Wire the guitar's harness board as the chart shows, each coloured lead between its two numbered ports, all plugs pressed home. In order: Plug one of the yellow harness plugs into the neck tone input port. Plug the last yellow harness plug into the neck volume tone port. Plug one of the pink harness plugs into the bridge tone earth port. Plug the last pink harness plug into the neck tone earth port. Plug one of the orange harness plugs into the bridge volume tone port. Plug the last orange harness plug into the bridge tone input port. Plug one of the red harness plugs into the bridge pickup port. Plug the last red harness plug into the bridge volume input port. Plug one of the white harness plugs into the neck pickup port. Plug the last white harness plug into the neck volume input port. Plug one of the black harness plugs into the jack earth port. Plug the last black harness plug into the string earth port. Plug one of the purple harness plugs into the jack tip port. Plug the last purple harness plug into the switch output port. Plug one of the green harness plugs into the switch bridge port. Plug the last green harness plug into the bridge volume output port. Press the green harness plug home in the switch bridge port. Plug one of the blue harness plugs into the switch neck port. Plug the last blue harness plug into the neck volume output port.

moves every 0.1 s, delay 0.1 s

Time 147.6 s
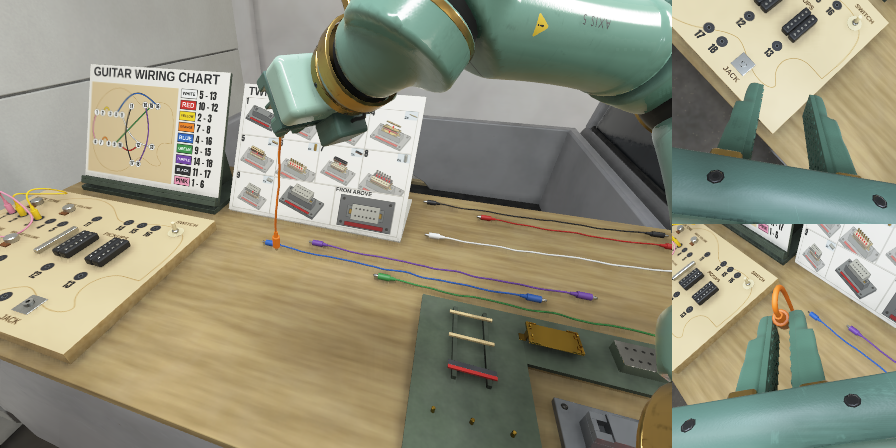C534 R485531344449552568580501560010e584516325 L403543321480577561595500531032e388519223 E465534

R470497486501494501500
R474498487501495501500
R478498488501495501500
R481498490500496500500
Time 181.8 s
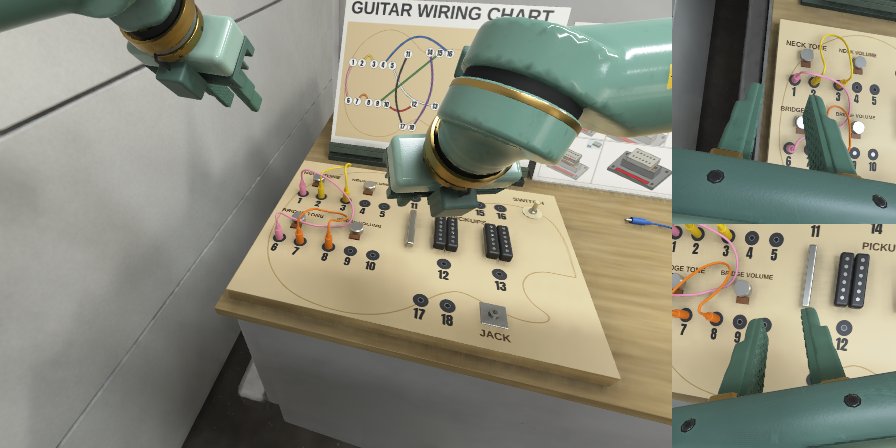C543 R529565330496581558600500508027e602512286 L471547358522577560594500465032e399522288 E500543

R510492500
hold
hold
hold
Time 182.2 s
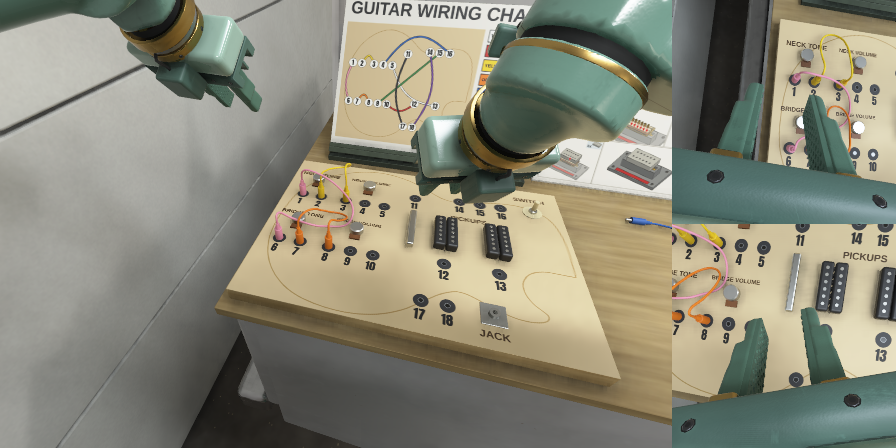C543 R534561330495582558600500509027e607511282 L471547358522577560594500465032e399522288 E500543

R501500500500499500500
B499498501
R500499499500500500500 B497494503
B495491505
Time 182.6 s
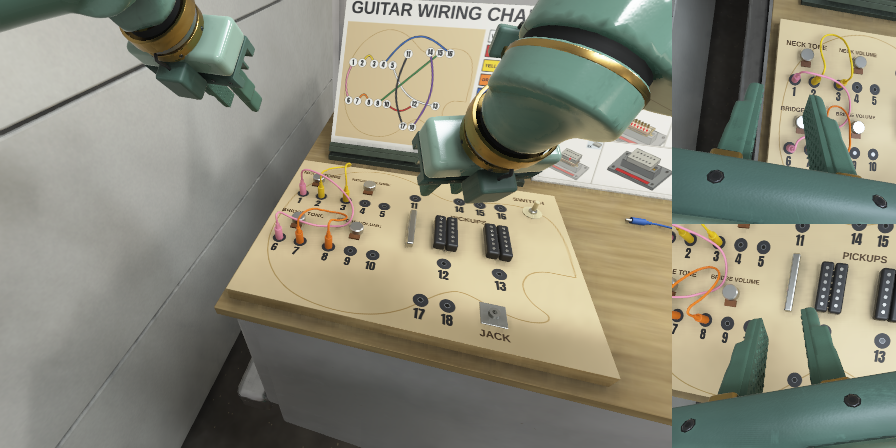C543 R534562330495582557600500509027e607512282 L471547358522577560594500465032e399522288 E500543

B493489507
B492486509
B490483511
B489480512
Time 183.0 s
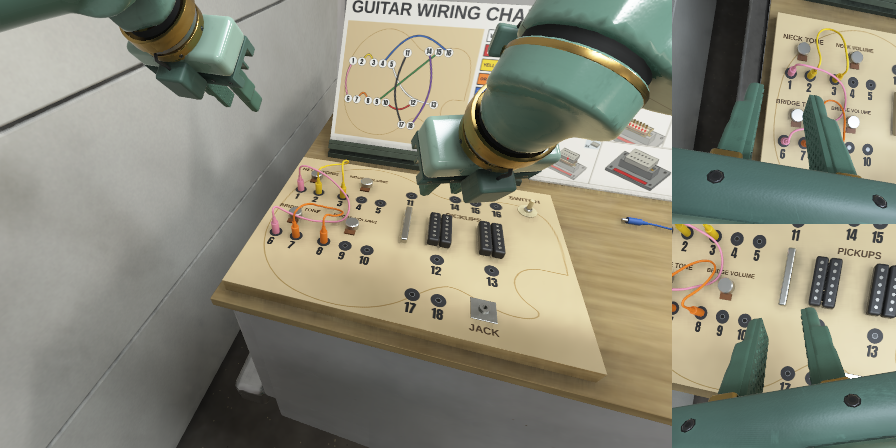C543 R534561330495582558600500509027e607511282 L471547358522577560594500465032e399522289 E500543

B487477513
B486475515
B484472517
B483469518
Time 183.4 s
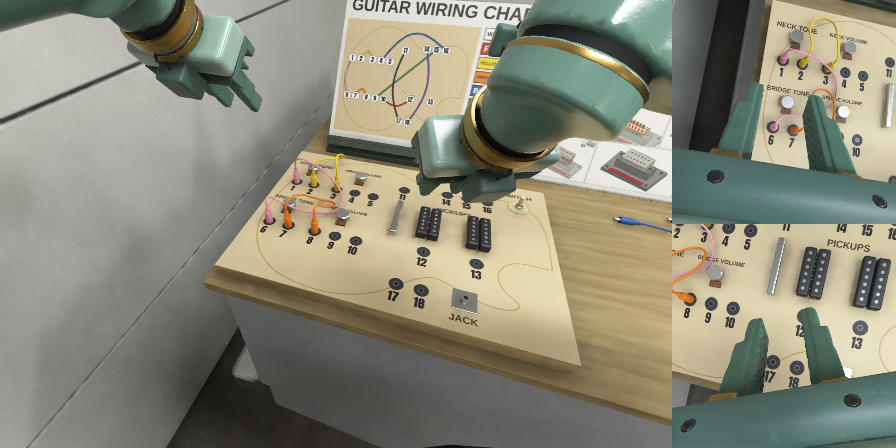C543 R534561330495582558600500509027e606511282 L471547358522577560594500465032e398522290 E500543

B482467519
B481465521
B479463522
B478461523
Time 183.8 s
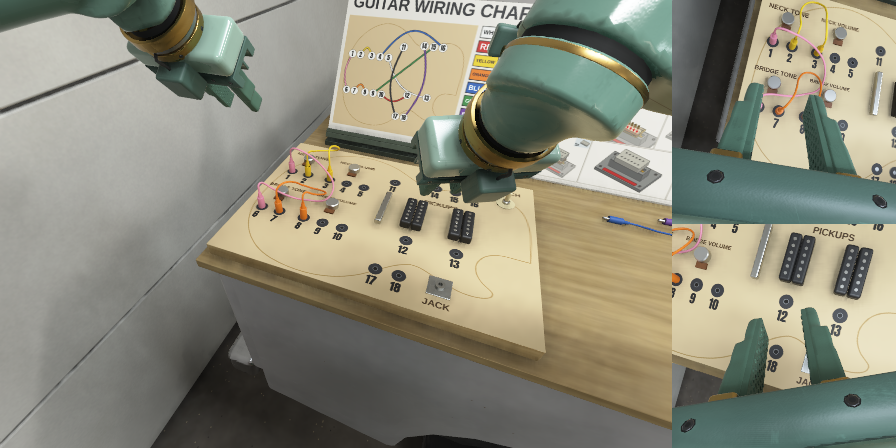C543 R534561330495582558600500509027e606511282 L471547358522577560594500465032e398522290 E500543

B477458525
B476456526
B476456526
B475454527
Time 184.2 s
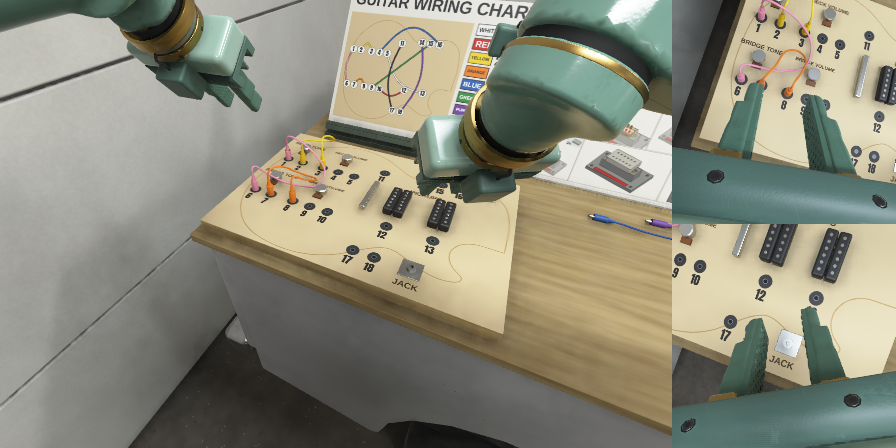C543 R534561330495582558600500509027e605511283 L471547358522577560594500465032e397522290 E500543

B474452528
B473451529
B473450530
B473449530
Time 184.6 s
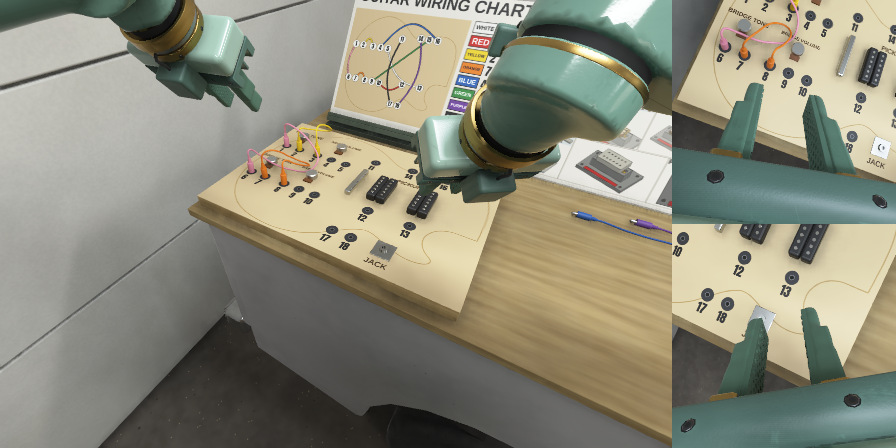C543 R534561330495582558600500509027e605511283 L471547358522577560594500465032e397522291 E500543

B472448530
B472448531
B471448531
B471448531
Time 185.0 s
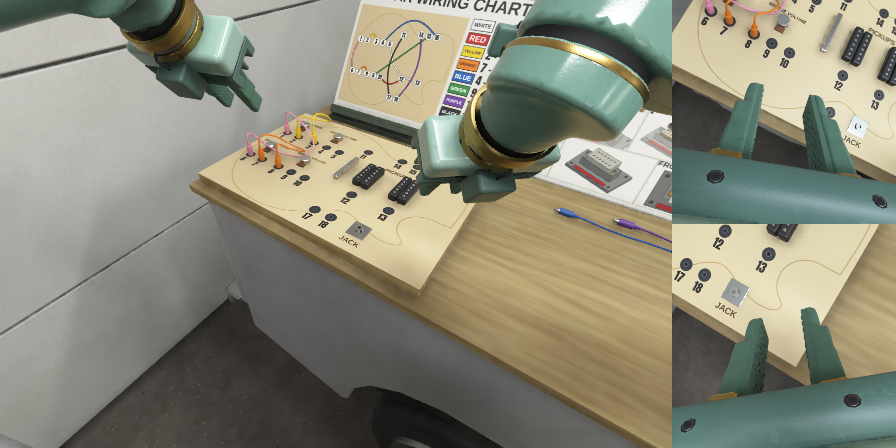C543 R534561330495582558600500509027e605511283 L471547358522577560594500465032e397522291 E500543

B471447531
B472447531
B472448531
B472449530
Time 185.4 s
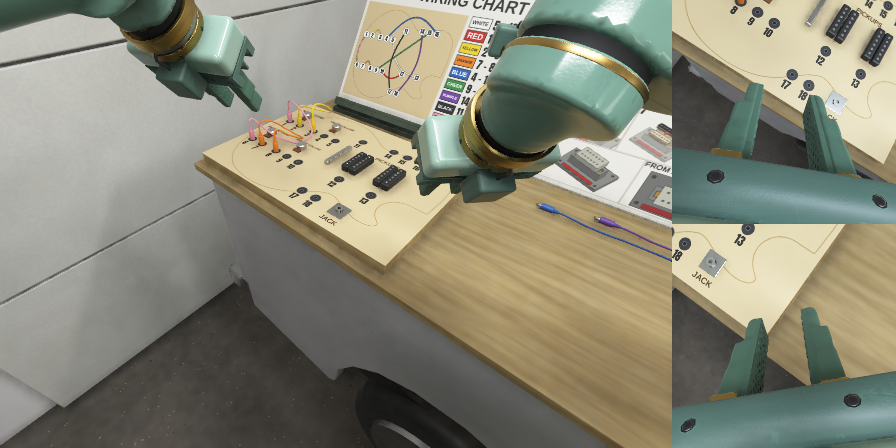C543 R534561330495582558600500509027e605511283 L471547358522577560594500465032e397522291 E500543

B472449530
B473450530
B474451529
B474452528
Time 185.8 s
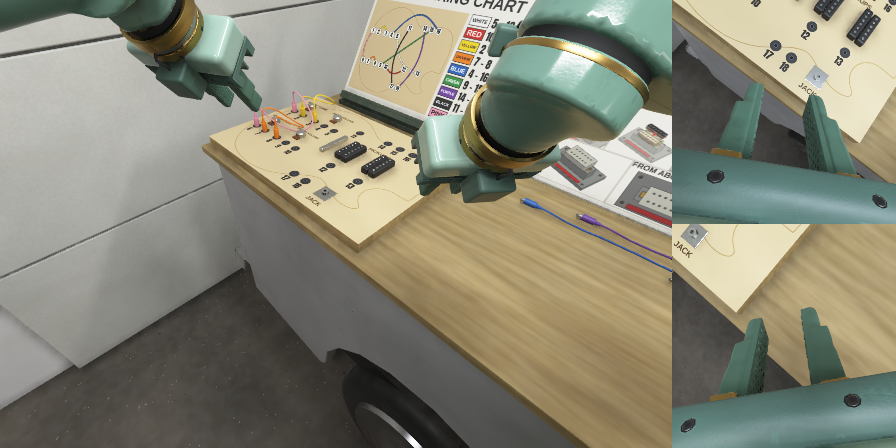C543 R534561330495582558600500509027e605511283 L471547358522577560594500465032e397522291 E500543

B474453527
B475455527
B476457526
B477458525
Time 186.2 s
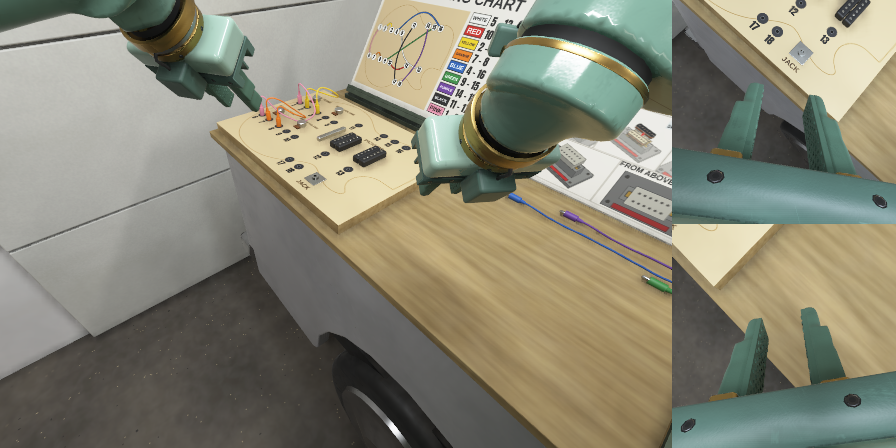C543 R534561330495582558600500509027e605511283 L471547358522577560594500465032e397522291 E500543

B478460524
B479462522
B480464521
B482467519
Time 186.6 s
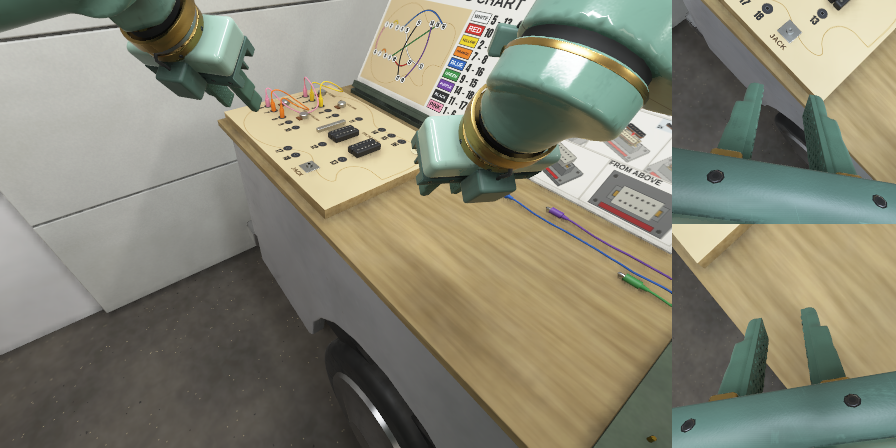C543 R534561330495582558600500509027e606511283 L471547358522577560594500465032e398522290 E500543

B483469518
B484472517
B486474516
B487477514
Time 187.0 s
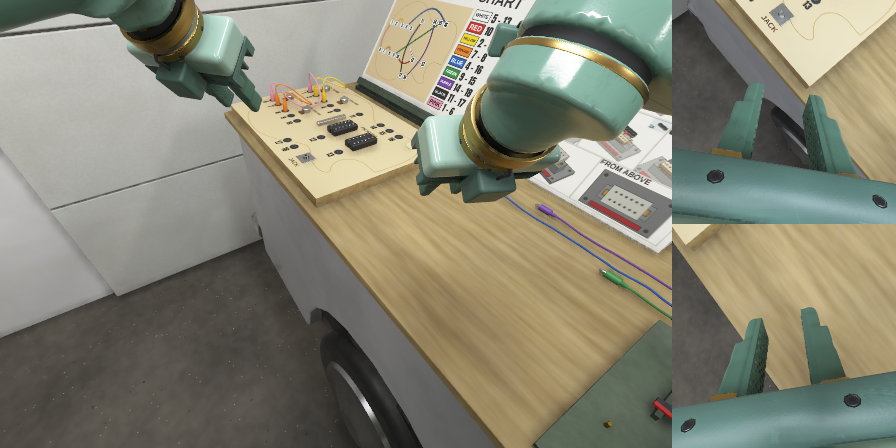C543 R534561330495582558600500509027e606511282 L471547358522577560594500465032e398522290 E500543

B489480512
B490482510
B491485509
B493488507
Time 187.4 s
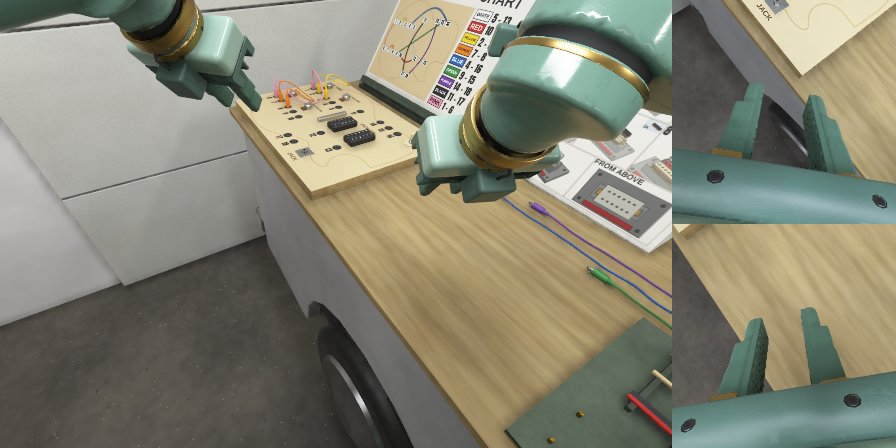C543 R534561330495582558600500509027e606511282 L471547358522577560594500465032e399522289 E500543

B495491505
B497494504
hold
hold
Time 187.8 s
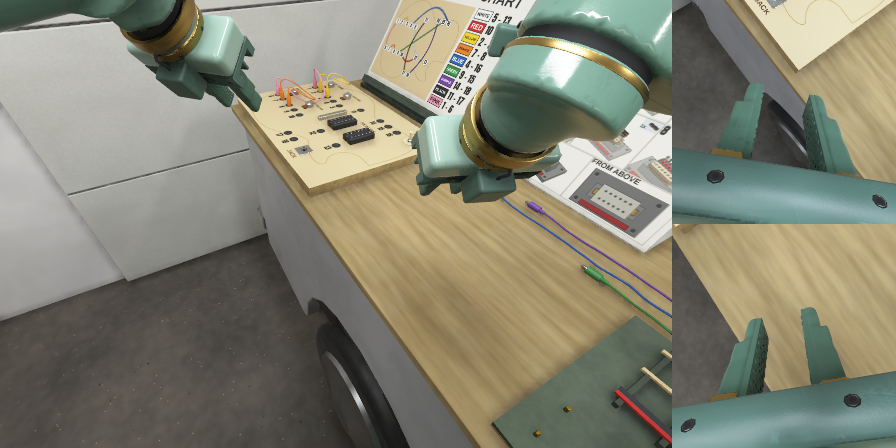C543 R534561330495582558600500509027e607511282 L471547358522577560594500465032e399522288 E500543

hold
E490497
E465491
E431484
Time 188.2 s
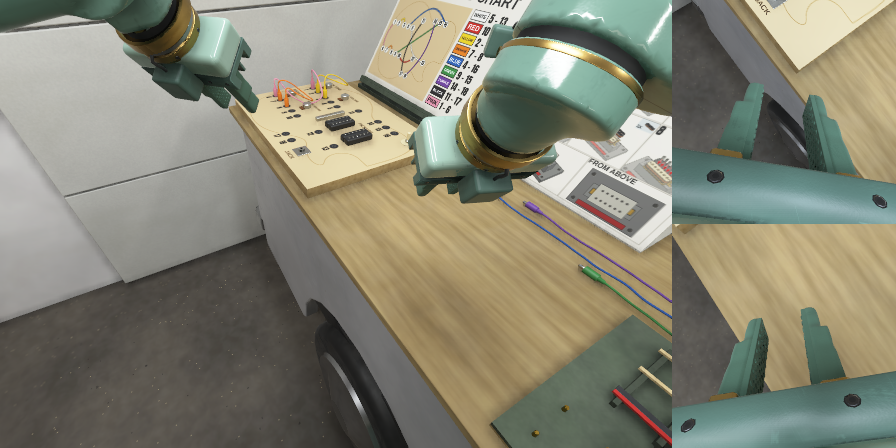C543 R532562330494582557599500511027e606511284 L469547357521577560595500467032e398522286 E499543

E401477
E386473
E391474
E415480
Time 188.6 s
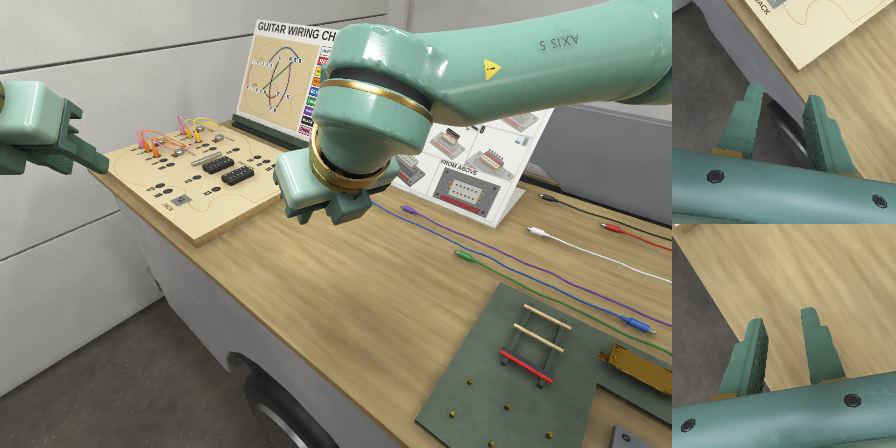C537 R489564333472582550587500549027e575514320 L421549332495577564600500507032e384524239 E476537

E449488
hold
hold
hold
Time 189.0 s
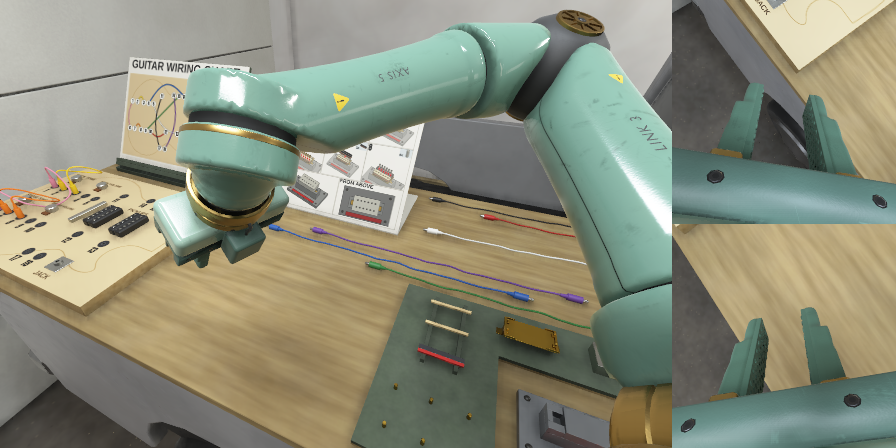C534 R465565327461582542573500568027e552515334 L399550311481577561595500530032e384525211 E462534

hold
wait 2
R502501501499501500500
R503503502497502500500
R505505503494504500500
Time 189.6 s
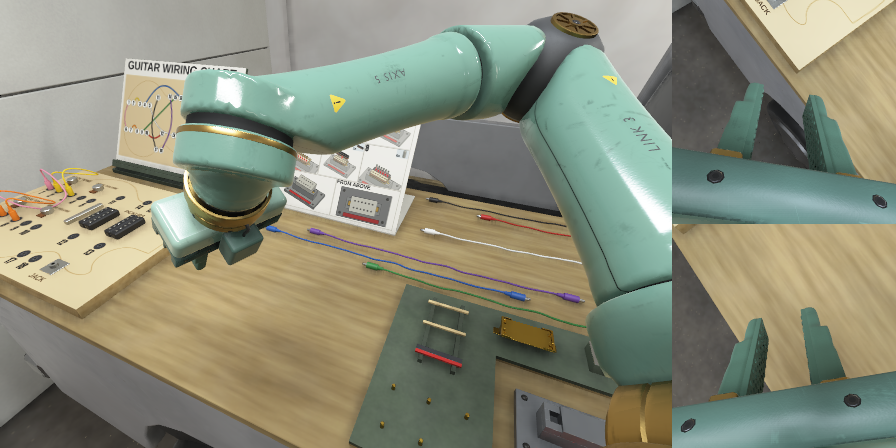C534 R465565327461582542574500568027e552515334 L398550310481577561595500531032e384525211 E462534

R507507505491506501500
R510510507489508501500
R512512509487509501500
R512513510485510501500
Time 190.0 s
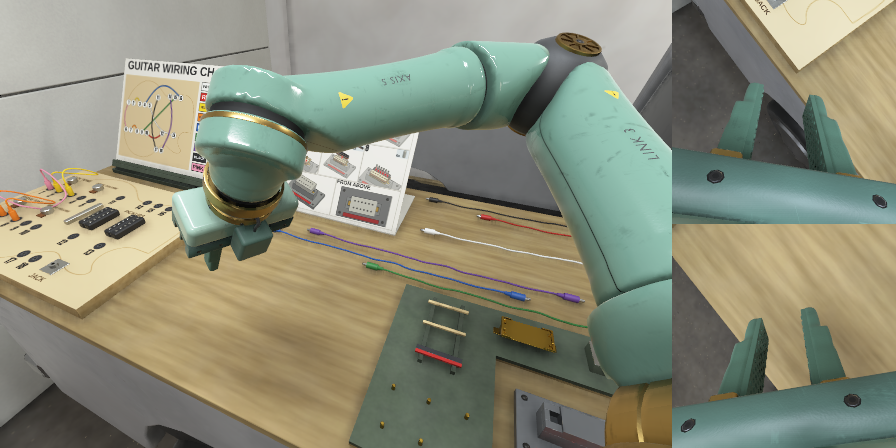C534 R468569329464587533580510560027e556519335 L398550310481577561595500530032e384525211 E462534

R512513510485511501500
R513513509485511501500
R514512509485511501500
R514512509485511501500
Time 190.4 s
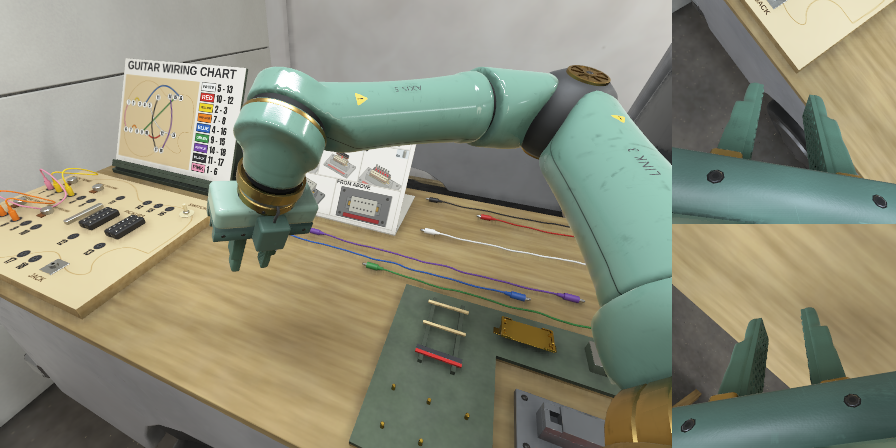C534 R474575334467592518588523542027e562526337 L398550310481577561595500530032e384525211 E462534

R513512508486511502500
R514511508486512502500
R515511508486512502500
R515510509486512502500
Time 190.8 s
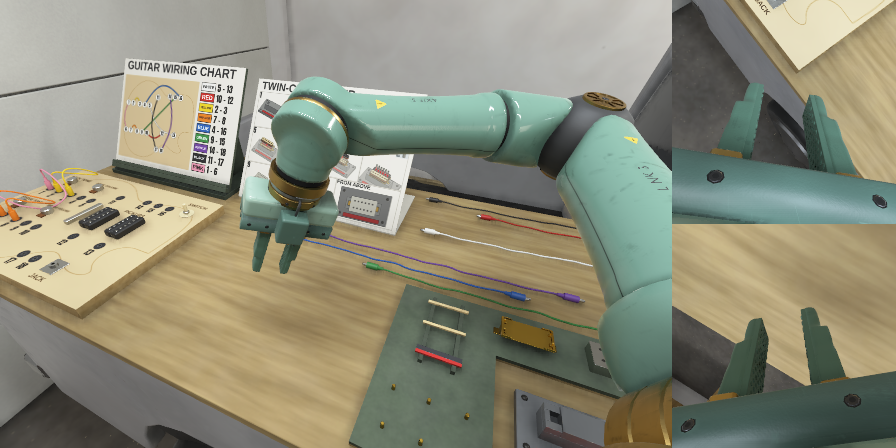C534 R480580338466594504592533520027e570532337 L398550310481577561595500530032e384525211 E462534

R514510509486512502500
R515509510486512503500
R516509510486512503500
R516509510487513503500
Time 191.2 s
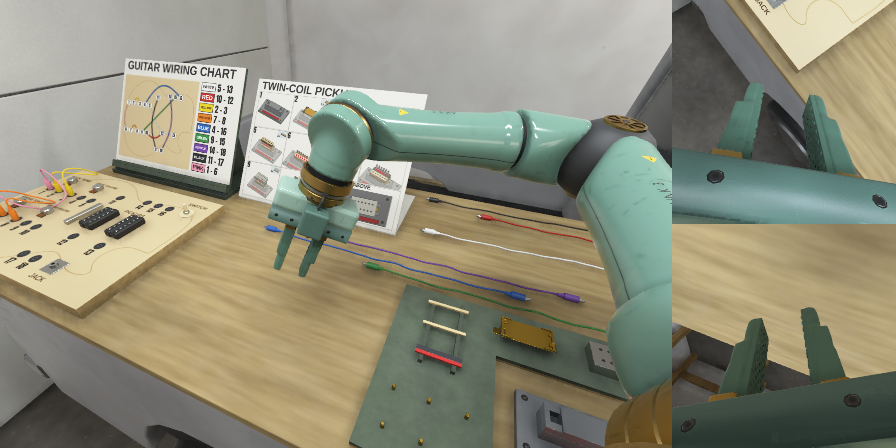C534 R486585342462592490592538495027e577538335 L398550310481577561595500530032e384525211 E462534

R516509510487513503500
R517508510488513503500
R519508510488514503500
R519507511488514503500
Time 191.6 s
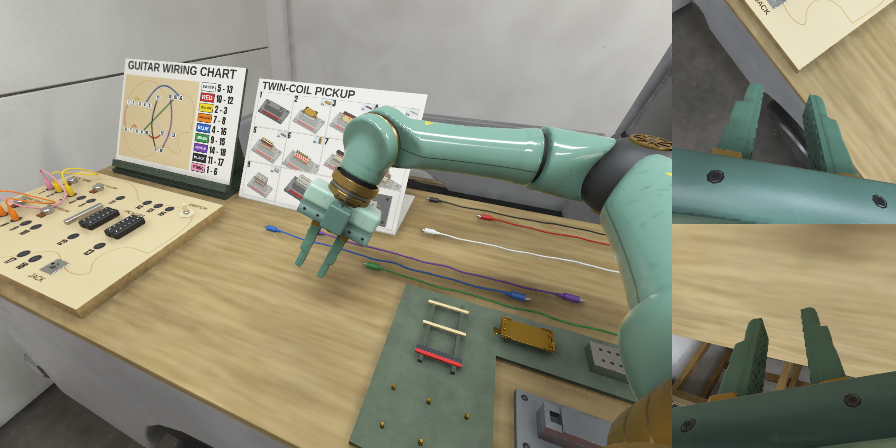C534 R493588346455587481587539470027e585542332 L398550310481577561595500530032e384525211 E462534

R519506512488514503500
R520506513488514503500
R521506513489514503500
R522506513490515503500
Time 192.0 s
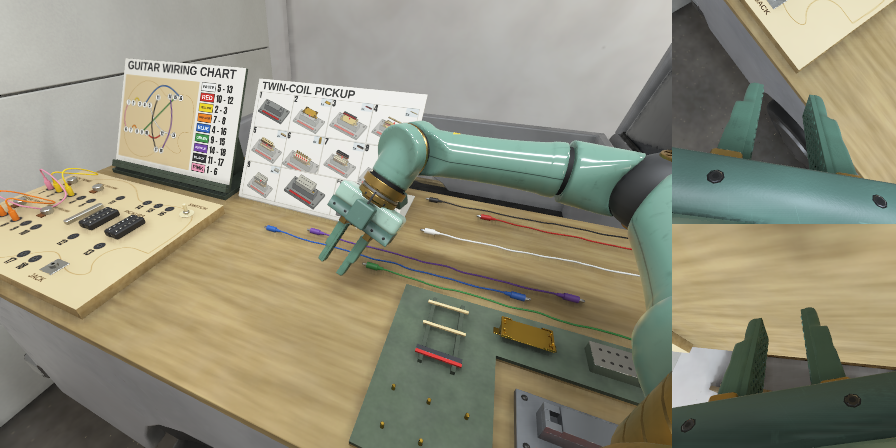C534 R502591352446581477576535446027e593545328 L398550310481577561595500530032e384525211 E462534

R523505513490515504500
R525504514490515504500
R525503515490515504500
R526503515491516503500
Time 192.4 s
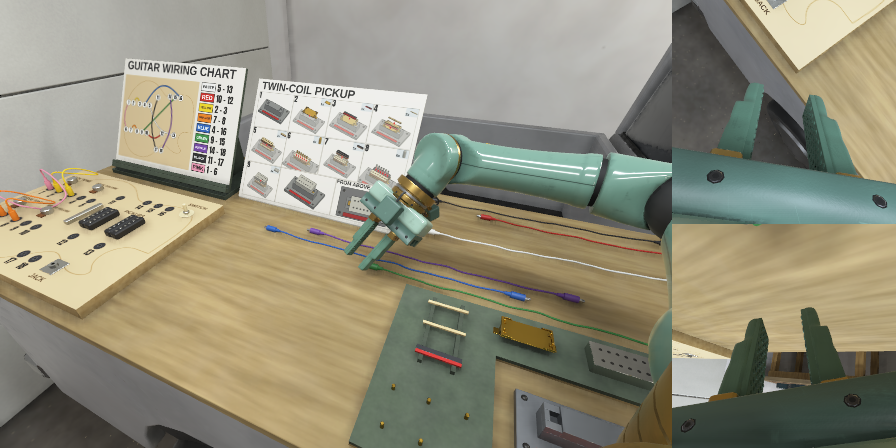C534 R512594358437574478560529425027e600547323 L398550310481577561595500530032e384525211 E462534

R528503515492516503500
R530503515492516503500
R532503516492517503500
R534502516493517504500
